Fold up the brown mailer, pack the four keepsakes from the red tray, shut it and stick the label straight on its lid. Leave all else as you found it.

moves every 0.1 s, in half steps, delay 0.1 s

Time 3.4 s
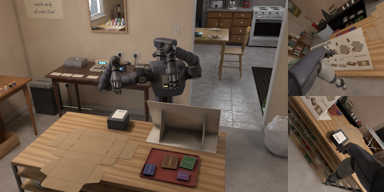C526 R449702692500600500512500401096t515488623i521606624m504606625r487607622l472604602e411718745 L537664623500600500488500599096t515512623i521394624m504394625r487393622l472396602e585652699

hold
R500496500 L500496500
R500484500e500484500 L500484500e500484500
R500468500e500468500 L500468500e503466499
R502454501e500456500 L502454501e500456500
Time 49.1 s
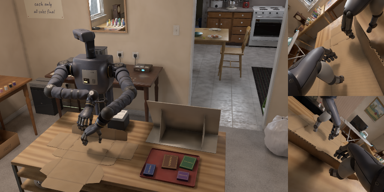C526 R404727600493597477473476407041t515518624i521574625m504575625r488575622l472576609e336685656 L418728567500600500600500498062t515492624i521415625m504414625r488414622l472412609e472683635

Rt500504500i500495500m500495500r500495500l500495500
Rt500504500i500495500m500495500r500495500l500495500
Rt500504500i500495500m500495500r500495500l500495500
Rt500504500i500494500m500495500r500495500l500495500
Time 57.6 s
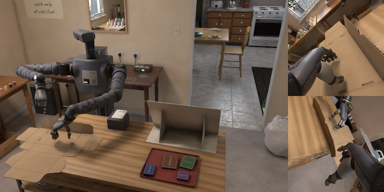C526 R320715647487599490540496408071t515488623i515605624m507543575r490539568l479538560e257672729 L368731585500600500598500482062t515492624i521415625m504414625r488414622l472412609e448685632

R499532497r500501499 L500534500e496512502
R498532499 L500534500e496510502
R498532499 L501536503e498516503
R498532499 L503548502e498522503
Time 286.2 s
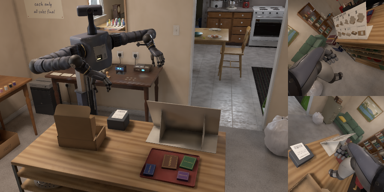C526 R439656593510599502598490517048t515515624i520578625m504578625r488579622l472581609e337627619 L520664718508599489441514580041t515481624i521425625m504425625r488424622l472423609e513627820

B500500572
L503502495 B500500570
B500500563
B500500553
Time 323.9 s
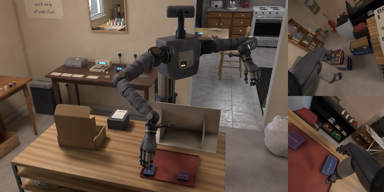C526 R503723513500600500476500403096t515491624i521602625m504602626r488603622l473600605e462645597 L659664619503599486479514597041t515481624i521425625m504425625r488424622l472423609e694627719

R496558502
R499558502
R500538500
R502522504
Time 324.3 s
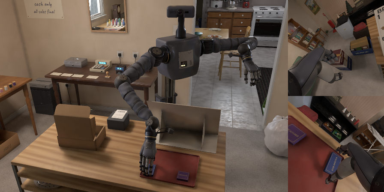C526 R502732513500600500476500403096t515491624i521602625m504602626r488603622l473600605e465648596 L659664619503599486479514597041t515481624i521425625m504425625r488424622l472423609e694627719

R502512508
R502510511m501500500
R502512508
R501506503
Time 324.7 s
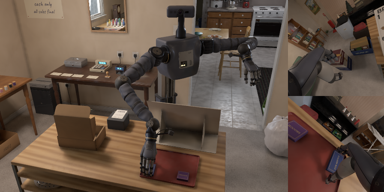C526 R503735514500600499476499403096t515491624i521602625m504603625r488603622l473600605e465650596 L659664619503599486479514597041t515481624i521425625m504425625r488424622l472423609e694627719

R501502503
hold
hold
hold
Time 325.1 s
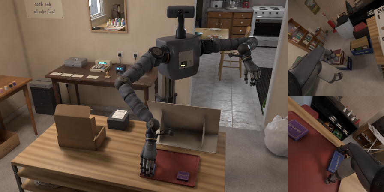C526 R503736515500600499476499403096t515491624i521602625m504602625r488603622l473600605e465650596 L659664619503599486479514597041t515481624i521425625m504425625r488424622l472423609e694627719

hold
Rt500510500i500491500m500491500r500492500l500493503
Rt500513500i500488500m500488500r500488500l500489504
Rt500511500i500490500m500488500r500489500l500488503
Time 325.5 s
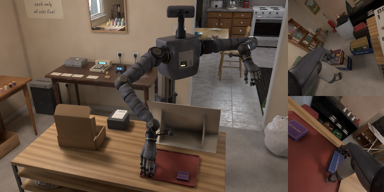C526 R503736515500600500476500403084t515497625i521596626m504597625r488598622l473594607e465650596 L659664619503599486479514597041t515481624i521425625m504425625r488424622l472423609e694627719

Rt499504500i500495500m500488500r500488500l499495501
Rt500515501i500496501m500499500r500499500l499504499
Rt500531499i500490501m500497500r500499500
Rt501543495i500484500m500495499r500497500
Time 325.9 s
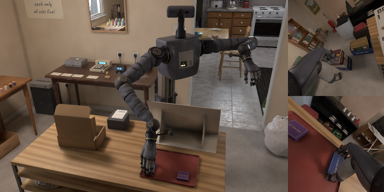C526 R503736515500600499476499403076t516500624i521591626m504592625r487592622l473586610e465650596 L659664619503599486479514597041t515481624i521425625m504425625r488424622l472423609e694627719

Rt501539495i500481499m500490499r501495500
Ri500479499m500488499
Rt500537495l500499500
R500490500
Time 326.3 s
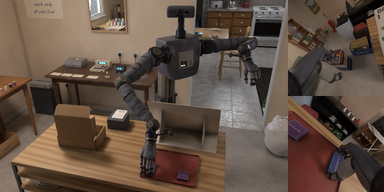C526 R503736515500600500476499403074t517503625i521592626m504593625r487594621l473590609e465650596 L659664619503599486479514597041t515481624i521425625m504425625r488424622l472423609e694627719

R500474500
R500448500
R500424500
R498428499
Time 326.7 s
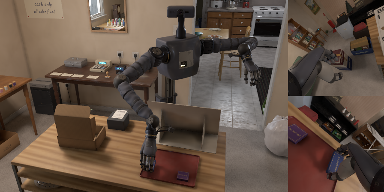C526 R503728515500600499476499403074t516503625i521592626m504593625r488594621l473589609e463648597 L659664619503599486479514597041t515481624i521425625m504425625r488424622l472423609e694627719

R500462500
hold
hold
Rt499537495
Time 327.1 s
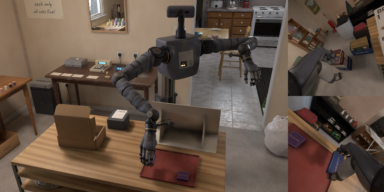C526 R503721515500600500476499403074t516503625i521592626m504593625r488594621l473589609e461644598 L659664619503599486479514597041t515481624i521425625m504425625r488424622l472423609e694627719

R487490516500502500500
R466470547
R448456571500504500500
R442450579500504500500
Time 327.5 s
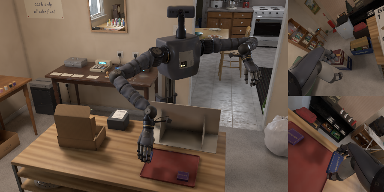C526 R498717520500600499475499403074t516503625i521592626m504593625r488594621l473589609e457642601 L659664619503599486479514597041t515481624i521425625m504425625r488424622l472423609e694627719

R442452579500504500500
R443454578
R442462579501502498500e450450579
R440470580e459452583
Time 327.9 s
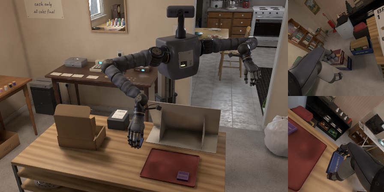C526 R486707537499600499473498404074t516503625i521592626m504593625r488594621l473589609e444631616 L659664619503599486479514597041t515481624i521425625m504425625r488424622l472423609e694627719

R437478580e465456585
R436488582
R435498579
R432508580
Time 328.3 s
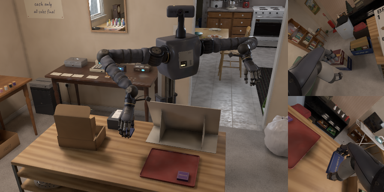C526 R473704555500600499472499404074t516503625i521592626m504593625r488594621l473589609e436620634 L659664619503599486479514597041t515481624i521425625m504425625r488424622l472423609e694627719

R432508580502498501500
R434508581
R434506581500498500500
R432508580501496498500
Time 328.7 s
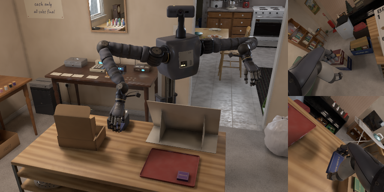C526 R458705572500600499473499404074t516503625i521592626m504593625r488594621l473589609e434611652 L659664619503599486479514597041t515481624i521425625m504425625r488424622l472423609e694627719

R429508578
R426510575
R421510568500498500500
R415510559
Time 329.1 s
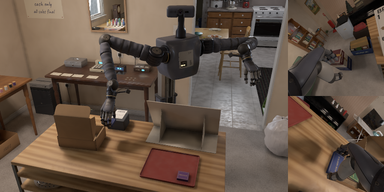C526 R443707588500600499475499403074t516503625i521592626m504593625r488594621l473589609e436604667 L659664619503599486479514597041t515481624i521425625m504425625r488424622l472423609e694627719

R410510541502498501500
R408512518502496501500
R416518492
R428524471
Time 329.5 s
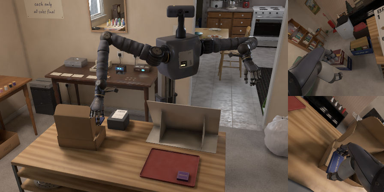C526 R424710595500600500478500402074t516503625i521592626m504593625r488594621l473589609e438601670 L659664619503599486479514597041t515481624i521425625m504425625r488424622l472423609e694627719

R451530455
R470534444
R485542447
R492554461499500502500
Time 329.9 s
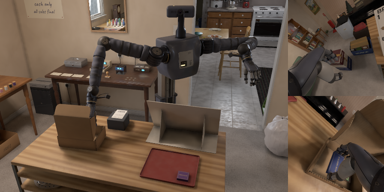C526 R414717585500600500478500402074t516503625i521592626m504593625r488594621l473589609e435606658 L659664619503599486479514597041t515481624i521425625m504425625r488424622l472423609e694627719

R497560479
R501558491
R504550498
R506540499
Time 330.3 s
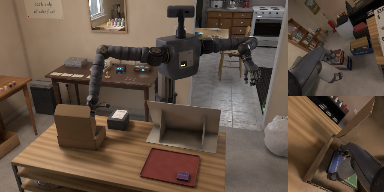C526 R414729581500600500478500402074t516503625i521592626m504593625r488594621l473589609e433618653 L659664619503599486479514597041t515481624i521425625m504425625r488424622l472423609e694627719

R506530499
R503522499
R501514498t499537495m501488499r500494501
R500506500
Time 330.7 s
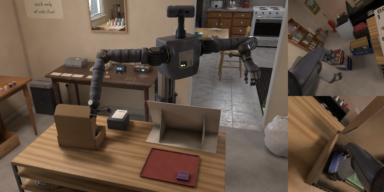C526 R415736581500600499478499402074t516503625i521592626m504593625r488594621l473589609e432626654 L659664619503599486479514597041t515481624i521425625m504425625r488424622l472423609e694627719

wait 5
R499500502
hold
R499500502
Rt501537495i499480499r500494500
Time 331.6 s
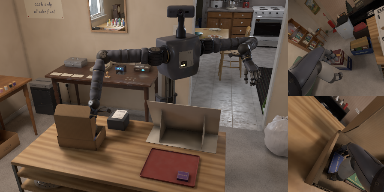C526 R415736581500600500478499402074t515503625i521592626m505593625r487594622l473589609e432627654 L659664619503599486479514597041t515481624i521425625m504425625r488424622l472423609e694627719

hold
Rt501528498i499485500m501491500r500496500
Rt500510500i500495500m500497500r500499500
Rt500499500i500501500m500501500r500501500l500501500
Rt500498500i500502500m500502500r500502500
Rt500498500i500503500m500503500r500503500l500503499
Rt500497500i500504500m500504500r500505500l500504498
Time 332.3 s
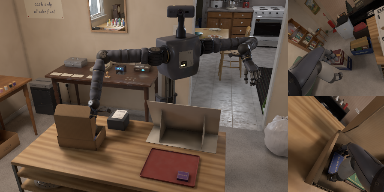C526 R414736581500600499478499402079t515500624i521594625m504594625r487595622l473590609e432627654 L659664619503599486479514597041t515481624i521425625m504425625r488424622l472423609e694627719

Rt500493500i500506500m500507500r500506500l500509496
Rm500504500r500503500l499509496
Rl500505498
Rl500502499
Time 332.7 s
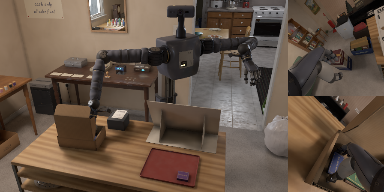C526 R414736581500600499478499402092t515493624i521600625m504601625r487601622l472599605e432627654 L659664619503599486479514597041t515481624i521425625m504425625r488424622l472423609e694627719

R500498500
R500494500
R500488500
R499476502
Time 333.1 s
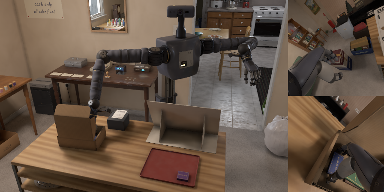C526 R414735581500600499478499402093t515493624i521600625m504601625r487601622l473599605e432626654 L659664619503599486479514597041t515481624i521425625m504425625r488424622l472423609e694627719

R498464503
R496454502
R495446504
R500440514
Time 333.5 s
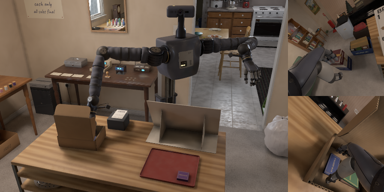C526 R414728581499600499478499402093t515493624i521600625m504601625r487601622l473599605e432619654 L659664619503599486479514597041t515481624i521425625m504425625r488424622l472423609e694627719

R506436528
R514444548
R524456562
R545466559498498499500
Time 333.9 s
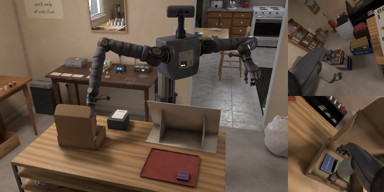C526 R415716587499600500478499402093t515493624i521600625m504601625r487601622l473599605e435606659 L659664619503599486479514597041t515481624i521425625m504425625r488424622l472423609e694627719

R567472544496498499500
R582480518493498500500
R588486494493496500500
R585488463494496501500
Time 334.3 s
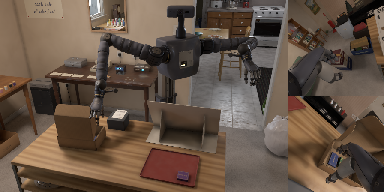C526 R428709596499600496479496402093t515493624i521600625m504601625r487601622l473599605e437604676 L659664619503599486479514597041t515481624i521425625m504425625r488424622l472423609e694627719

R577490438494498501500
R569492418496498499500
R562494411496498499500
R558494409494498501500
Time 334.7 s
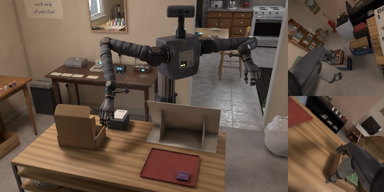C526 R445707585498600492481492402093t515493624i521600625m504601625r487601622l473599605e435612674 L659664619503599486479514597041t515481624i521425625m504425625r488424622l472423609e694627719

R557492411494498501500
R559490412494498501500
R560492413494498501500
R560492413494498501500
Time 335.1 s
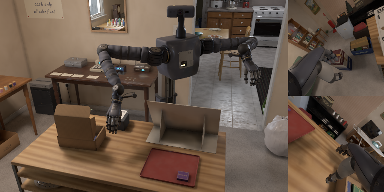C526 R457706565498599488483488402093t515493624i521600625m504601625r487601622l473599605e432619657 L659664619503599486479514597041t515481624i521425625m504425625r488424622l472423609e694627719

R559492412494498501500
R559490415
R562490418497500501500
R568496423497500501500
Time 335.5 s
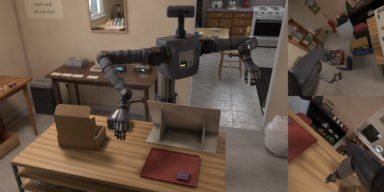C526 R470704546498599485484485402093t515493624i521600625m504601625r487601622l473599605e434625638 L659664619503599486479514597041t515481624i521425625m504425625r488424622l472423609e694627719

R578500427
R585506437502504501500
R590512445504506501500
R593516447506504499500
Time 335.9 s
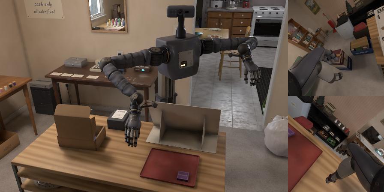C526 R486704531497599485483485403093t515493624i521600625m504601625r487601622l473599605e442630619 L659664619503599486479514597041t515481624i521425625m504425625r488424622l472423609e694627719

R592516448506504499500
R593518451506506499500
R593520451506506499500
R593522451507506497500
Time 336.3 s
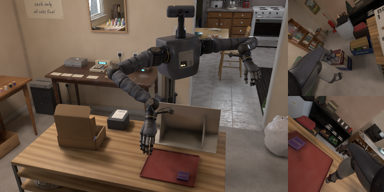C526 R506708520498599490479490403093t515493624i521600625m504601625r487601622l473599605e456636601 L659664619503599486479514597041t515481624i521425625m504425625r488424622l472423609e694627719

R594520450507506497500e592516434
R594518450506506499500e598514440
R594516450506506499500
R594520452506506499500
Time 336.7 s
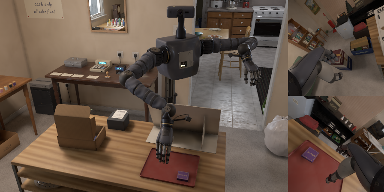C526 R526712509499600495474495403093t515493624i521600625m504601625r487601622l473599605e475640587 L659664619503599486479514597041t515481624i521425625m504425625r488424622l472423609e694628719

R589520456506504499500
R555514474
R520504492
hold
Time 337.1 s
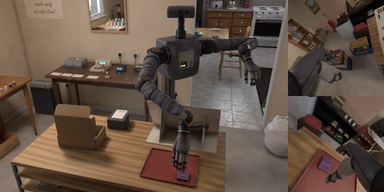C526 R543716500500600500471500404093t515493624i521600625m504601625r487601622l473599605e495645580 L659664619503599486479514597041t515481624i521425625m504425625r488424622l472423609e694627719

hold
hold
hold
R501500498
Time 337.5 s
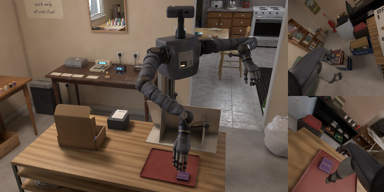C526 R543716500500600499471499404093t515493624i521600625m504601625r487601622l473599605e495645580 L659664619503599486479514597041t515481624i521425625m504425625r488424622l472423609e694628719

R499500497
R499500497
hold
hold
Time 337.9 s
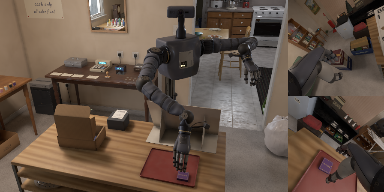C526 R543716500500600499471499404093t515493624i521600625m504601625r487601622l473599605e496645580 L659664619503599486479514597041t515481624i521425625m504425625r488424622l472423609e694628719

hold
Re501490498
Re506478494
Re510474492
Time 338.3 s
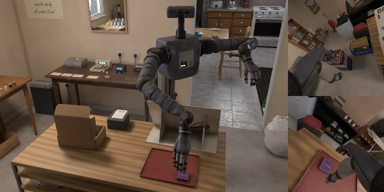C526 R543716500500600499472499404093t515493624i521600625m504601625r487601622l473599605e496644580 L659664619503599486479514597041t515481624i521425625m504425625r488424622l472423609e694628719

Re508472496
Re511468495
Re513468494
hold
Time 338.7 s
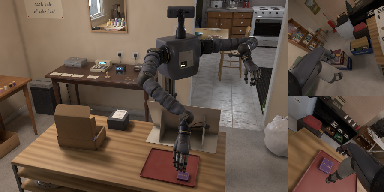C526 R543716500500600499472499404093t515493624i521600625m504601625r487601622l473599605e498638579 L659664619503599486479514597041t515481624i521425625m504425625r488424622l472423609e694627719

hold
hold
R499524502t500505500i500494500m500495500r500495500l500495502
R499546502t500510500
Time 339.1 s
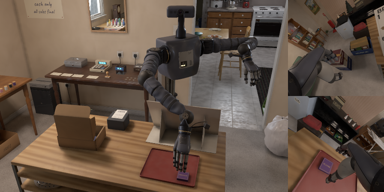C526 R543716500500600499471499404092t515493624i521600625m504601625r487601622l473598605e499636578 L659664619503599486479514597041t515481624i521425625m504425625r488424622l472423609e694627719

R500558500t500504500i500495500m500495500r500495500l499496502
R501554498t500503500i500496500m500495500r500495500
R498552499t500499500i500499500m499500500r500495500
R498546499t500508500i500496500m500499500e521522502
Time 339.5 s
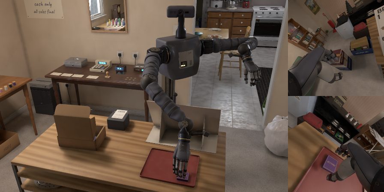C526 R543728500500600500471500404078t515500625i521592625m504593625r487593622l472592608e502642578 L659664619503599486479514597041t515481624i521425625m504425625r488424622l472423609e694627719

R497536501t500502500i500498500m500497500
R502524501t500506500i500496500
R500512500t500499500i500501500
R500504500i500501500
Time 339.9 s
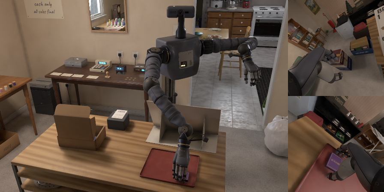C526 R543735500500600499472499404070t515505625i521589625m504591625r487591622l472593608e506646579 L659664619503599486479514597041t515481624i521425625m504425625r488424622l472423609e694627719

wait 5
R499500502
hold
hold
hold
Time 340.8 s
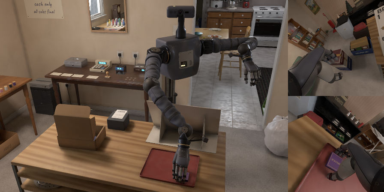C526 R543736500500600499471499404072t515504625i521590625m504591625r487591622l472593608e506647579 L659664619503599486479514597041t515481624i521425625m504425625r488424622l472423609e694627719

Rt500507500i500491500m500492500r500491500l500492501
Rt500510500i500488500m500488500r500488500l500488501
Rt500510500i500488500m500488500r500488500l500487500
Rt500509500i500488500m500488500r500488500l500489500
Rt500504500i500498500m500500499r500498500l500497500
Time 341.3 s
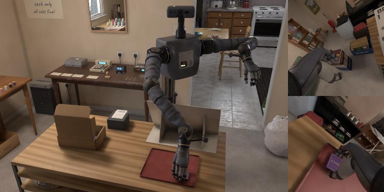C526 R543736500500600499471499404053t515511625i521580625m504580625r487580622l472580609e506647579 L659664619503599486479514597041t515481624i521425625m504425625r488424622l472423609e694627719

Rt501520497i500494499m500499499r500498500l500501500
Rt501534492i500488497m500496498r501497499
Rt501536491i500483496m500492498
Rt501536490i500477495m500487497l500499500
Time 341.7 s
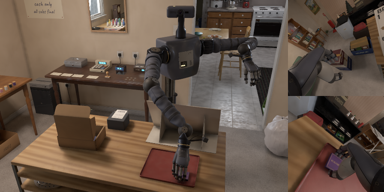C526 R543736500500600499471499404050t517514625i521579625m504580625r487579622l472577609e506647579 L659664619503599486479514597041t515481624i521425625m504425625r488424622l472423609e694627719

Rl500496500
R500490500m500487498
R500474500t500536490i499478496
R500448500
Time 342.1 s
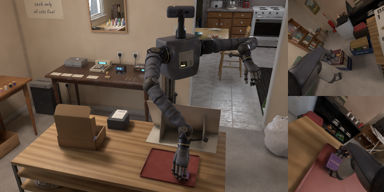C526 R543734500500600499471499404050t517514625i521579625m504579625r488579622l473574609e506647579 L659664619503599486479514597041t515481624i521425625m504425625r488424622l472423609e694627719

R500420500
R500424500
R500460500
R501492503
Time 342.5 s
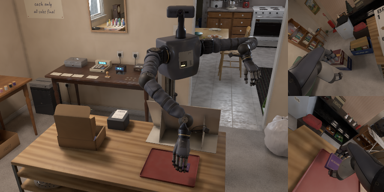C526 R543720500500600499471499404050t516514625i521579625m504579625r488579622l473574609e500639578 L659664619503599486479514597041t515481624i521425625m504425625r488424622l472423609e694627719

Re504494498
hold
hold
hold
